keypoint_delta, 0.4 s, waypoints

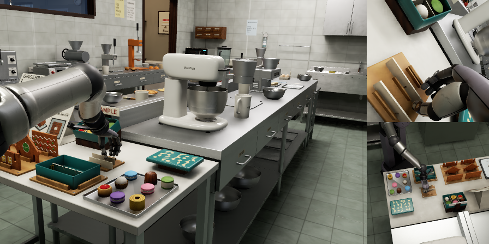R -255 406 1078, 6 100 -3, 38 0 92, 22, tips 13 22 104, 17 57 105, 3 56 105, -10 57 102. Base. Camera 441, 1 25 97, 100 -4 0

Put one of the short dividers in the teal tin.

R469460459496500507494499498t500500500i500500500m500500499r500500500 B500500500
